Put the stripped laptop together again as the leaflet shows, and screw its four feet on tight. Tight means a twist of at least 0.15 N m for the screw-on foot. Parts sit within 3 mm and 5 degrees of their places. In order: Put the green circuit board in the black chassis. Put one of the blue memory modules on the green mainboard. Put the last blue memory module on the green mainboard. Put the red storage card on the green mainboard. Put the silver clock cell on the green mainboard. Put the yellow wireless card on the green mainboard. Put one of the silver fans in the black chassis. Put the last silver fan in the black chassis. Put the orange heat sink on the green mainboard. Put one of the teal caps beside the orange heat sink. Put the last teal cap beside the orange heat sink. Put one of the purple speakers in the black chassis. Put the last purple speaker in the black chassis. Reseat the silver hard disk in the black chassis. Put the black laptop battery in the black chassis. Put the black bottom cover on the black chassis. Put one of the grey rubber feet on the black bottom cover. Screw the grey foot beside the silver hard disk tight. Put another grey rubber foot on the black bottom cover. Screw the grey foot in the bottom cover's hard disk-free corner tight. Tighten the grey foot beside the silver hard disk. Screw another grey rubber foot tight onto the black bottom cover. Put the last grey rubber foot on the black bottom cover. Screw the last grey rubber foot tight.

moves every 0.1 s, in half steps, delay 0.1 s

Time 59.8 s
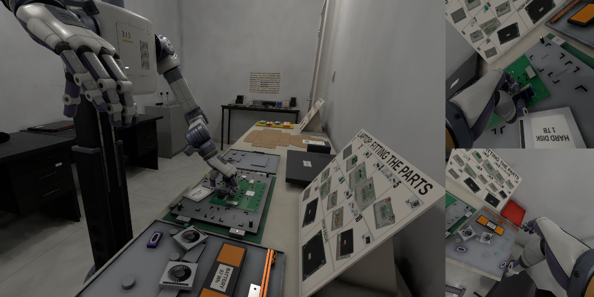C517 R451513328500600500594500465096t515488623i521606624m504606625r487607622l472604602e379403355 L501595414501600495406503534008t517471605i518440606m506455562r490457556l478459551e468546508

L500500500t500498501i500501501m500501509r500503507l501502506
Lt500497502i500502502m500501512r500503510l501502509
Lt500497502i500503502
Lt500496501i500504501
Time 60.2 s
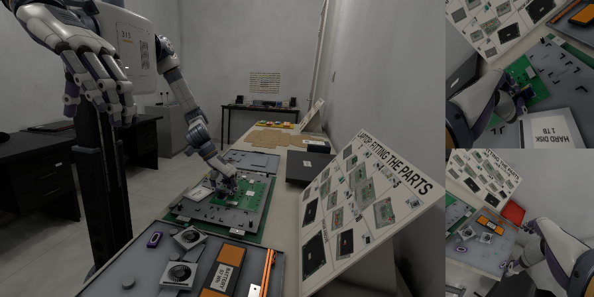C517 R451513328500600500594500465096t515488623i521606624m504606625r487607622l472604602e379403355 L501595414501600495406503534003t517467606i518442608m506456573r490460565l479461559e468546508

Lt500496500i500505500l500500501
Lt500499500i500503500
L502494501t500502500i499495500
L500484503t500501500i499496500
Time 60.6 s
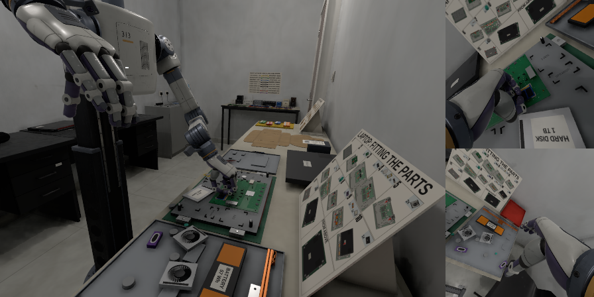C517 R451513328500600500594500465096t515488623i521606624m504606625r487607622l472604602e379403355 L501594414501600495406503534000t517465607i519445608m506456574r490460566l479461560e468546509

L508476509500504500500t500506500i499490500
L518474516503512500500t500504501i499496500
L527476523506520500500t500507500i499492499
L531480529504524501500t500503500i500498500
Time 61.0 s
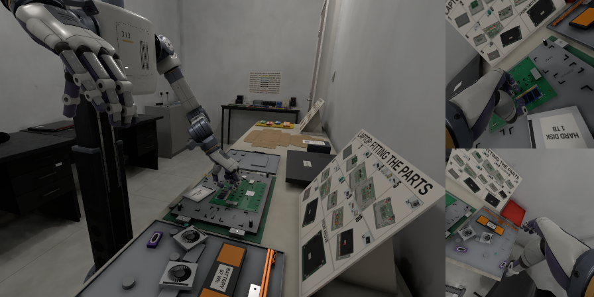C517 R451513328500600500594500465096t515488623i521606624m504606625r487607622l472604602e379403355 L504589417501600497409502541009t517470607i518437608m506456574r490460566l479461560e472544512

L531486531504522501500t500505500i500494500
L531488529504520501500t500502500i500499500
L525490523503516500500t499504500i499496500
L517494514503512500500
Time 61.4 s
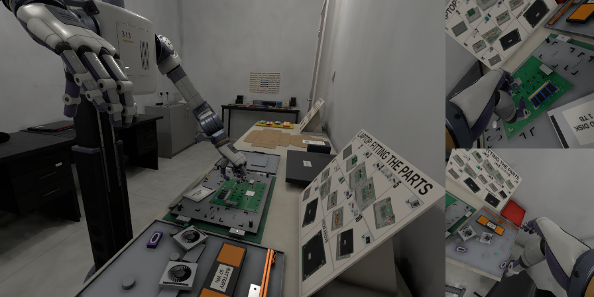C517 R451513328500600500594500465096t515488623i521606624m504606625r487607622l472604602e379403355 L510587423500600500416500554015t517475607i517432608m506456574r490460566l479461560e477539520

L510496506
hold
L502500501
hold
hold
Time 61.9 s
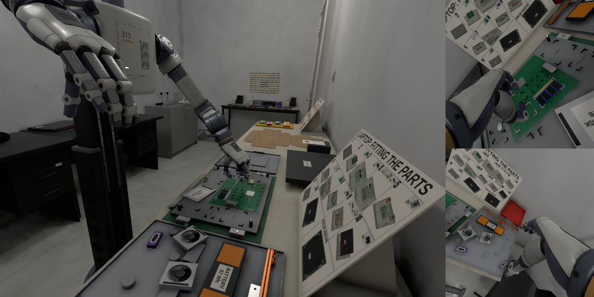C517 R451513328500600500594500465096t515488623i521606624m504606625r487607622l472604602e379403355 L512586424500600501417500556018t516477607i517430608m506456574r490460566l479461560e479538521

L498502499t500498500i500502500
L489506491498498499500t500498499i500502499
L479510482498496496500t501496498i501504498m500500497r500500498l500500498e492508485
L469516471498494496500t501496500i501505500m500501500r500500501l500501500
L464518465498492496500t501491501i501510501m500500501r500500501l500500501
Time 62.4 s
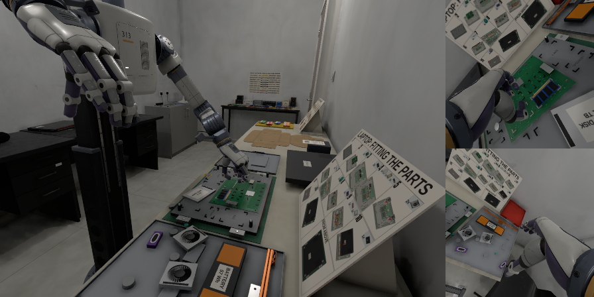C517 R451513328500600500594500465096t515488623i521606624m504606625r487607622l472604602e379403355 L509588422502600500416502554014t517474606i517433607m506456573r490460565l479461559e477540518

L463518466498490496500t500491501i500507501l500500501
L468518470498492496500t500499500i500505500
L477518481498496496500t500501500i500504500
L488518490t500501500
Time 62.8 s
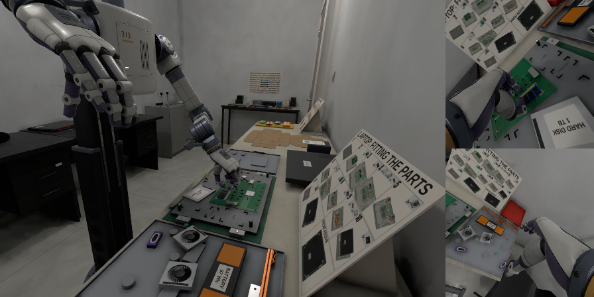C517 R451513328500600500594500465096t515488623i521606624m504606625r487607622l472604602e379403355 L502592415505600499413505549003t517467607i518441608m506456574r490460566l479461560e471544511

L495510496t500497500i500502500
L498504499t500495499
Lt500499499i500501499
Lt501498498i501504498m500500498r500500498l500500498
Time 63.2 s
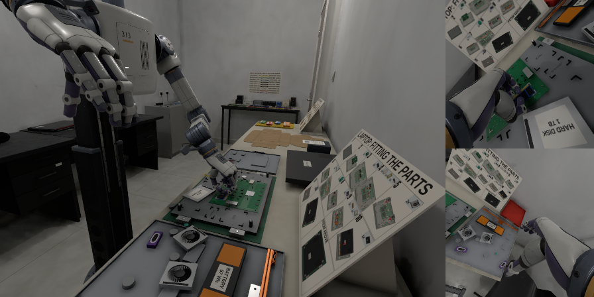C517 R451513328500600500594500465096t515488623i521606624m504606625r487607622l472604602e379403355 L501594414505600498413505549000t517464606i518443608m506456574r490460566l479461560e471544511

Lt500501500i500501499m499500500r500500499l500500499
L500502500t500498499i500502499m500500499r500500499
L500504500t500498501i500498501m500500501r500500501l500500501
L500504500t500499500i500501500
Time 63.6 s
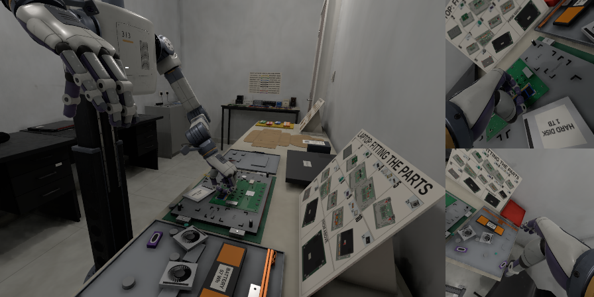C517 R451513328500600500594500465096t515488623i521606624m504606625r487607622l472604602e379403355 L501594414505600498413505549000t518464605i519446607m506456573r490460565l479461559e470545511

L502504501t500499501i500498501
L502504501
L501504498
L500504500
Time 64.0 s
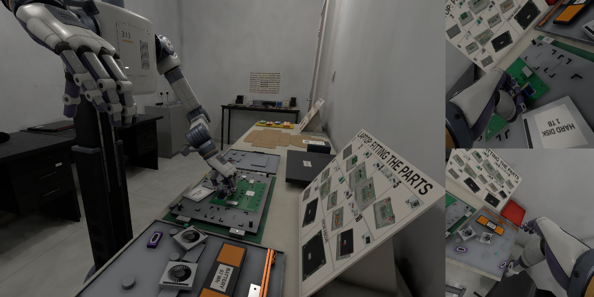C517 R451513328500600500594500465096t515488623i521606624m504606625r487607622l472604602e379403355 L501595414505600498413505549000t518462606i519444608m506456574r490460566l478461559e470545511

L498504499
L499506502
L500506500
L500506500i499500500
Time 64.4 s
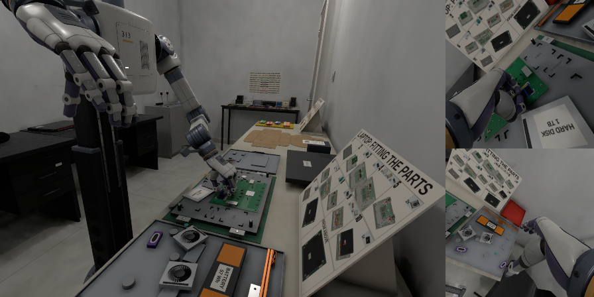C517 R451513328500600500594500465096t515488623i521606624m504606625r487607622l472604602e379403355 L501595414505600498413506549000t517462606i519444608m506456574r490460566l478461559e470545511

L500508500
L500510500t500501501
L500510500
L501500498
L500500500i499500501
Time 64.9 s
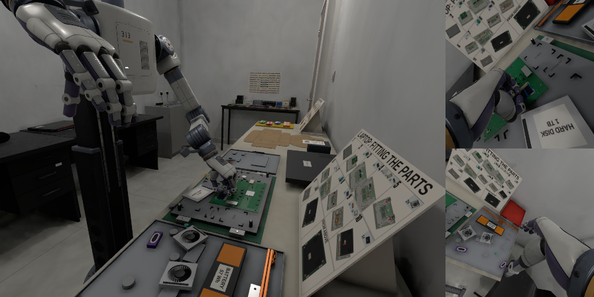C517 R451513328500600500594500465096t515488623i521606624m504606625r487607622l472604602e379403355 L501595414505600498413505549000t517462606i519444607m506456574r490460566l478461559e470545511

hold
hold
hold
hold
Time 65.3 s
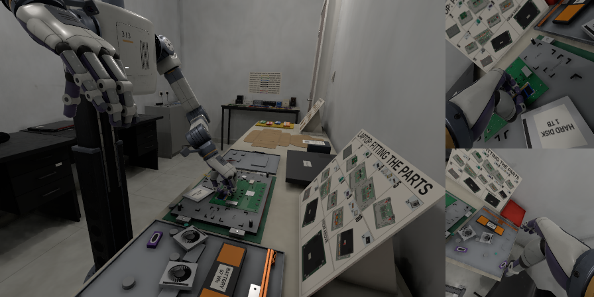C517 R451513328500600500594500465096t515488623i521606624m504606625r487607622l472604602e379403355 L501595414505600498413505549000t517462606i519444608m506456574r490460566l478461559e470545511

L502478501t501503501i500498500
L503452505t501506501i499495500
L509432518500506500500t500504500
L514430533502514501500t500503500i500496500
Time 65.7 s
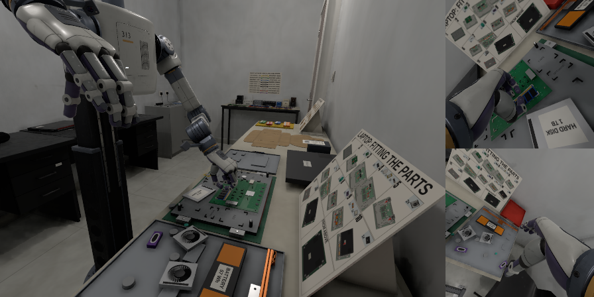C517 R451513328500600500594500465096t515488623i521606624m504606625r487607622l472604602e379403355 L502587416505600498414506550003t518467607i518440608m506456574r490460566l478461559e472544513

L523442553502524501500e542466567
L533454570502532501500t500502500i500498500
L535460579502536501500
L535456579502538501500t499503500i499498500
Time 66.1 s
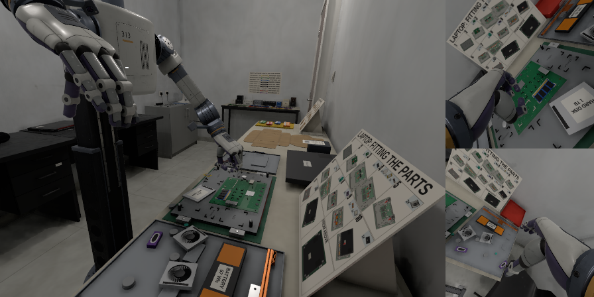C517 R451513328500600500594500465096t515488623i521606624m504606625r487607622l472604602e379403355 L507576429504600498426504567007t518468607i518437608m506456574r490460566l478461559e481535530

L533456578502538501500
L532456577502538501500t500503500i500497500
L532458577500538503500i500498500
L532460577500536503500t500502500i500498500
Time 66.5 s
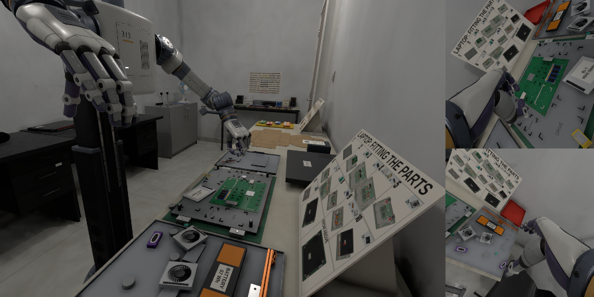C517 R451513328500600500594500465096t515488623i521606624m504606625r487607622l472604602e379403355 L514567446504600498448503585011t518472607i518434608m506456574r490460566l478461559e486520549

L533460578502536501500
L535458579502536501500t499503500i499498500
L535458579500536503500
L534458581500538503500t500503500i500497500
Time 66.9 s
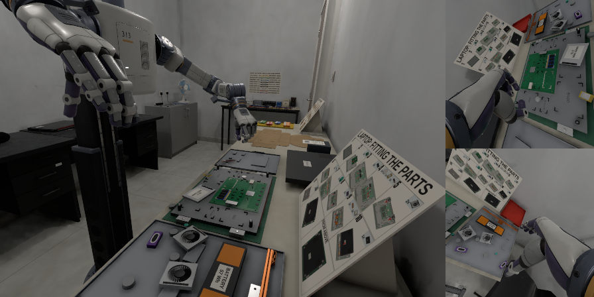C517 R451513328500600500594500465096t515488623i521606624m504606625r487607622l472604602e379403355 L521558462502600498472502596015t517474607i517432608m506456574r490460566l478461559e486504563

L531460581502538501500
L529460580502536501500t500502500i500497500
L528460579502536501500
L529460577502538501500t499503500i499498500
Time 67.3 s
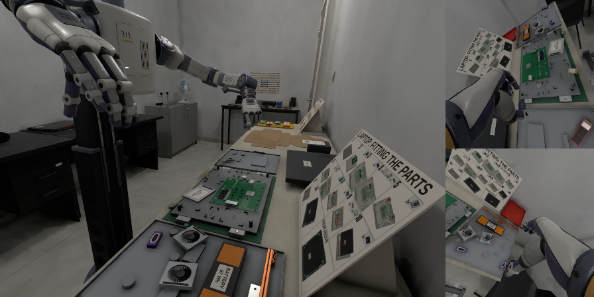C517 R451513328500600500594500465096t515488623i521606624m504606625r487607622l472604602e379403355 L527549480502600499498501600019t517477607i517429608m506456574r490460566l478461559e483495571

L528462576502538501500t500502500
L528460576502538501500t500503500i500498500
L526460574503538503500e506478502
L526460574503538503500t500502500i500497500
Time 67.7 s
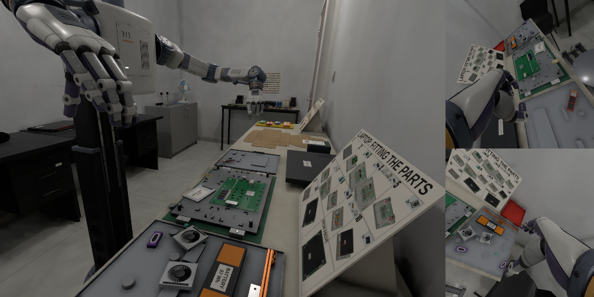C517 R451513328500600500594500465096t515488623i521606624m504606625r487607622l472604602e379403355 L533540496501600499526501597023t517480607i517427608m506456574r490460566l478461559e483490573

L526464569502534501500
L522470561502528501500t499501500
L518476547504522501500
L514486533504516501500
